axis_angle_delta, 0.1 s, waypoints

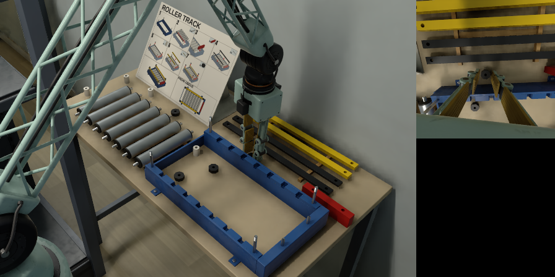R 775 -19 39, 0 0 -100, -18 -98 0, 38. Camera -42 -694 990, 52 55 -65, 73 -68 0

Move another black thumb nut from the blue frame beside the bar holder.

position: 0.0 0.0 5.2; rotation: -0.10 0.58 -0.81 0.5; gripper: 4.4
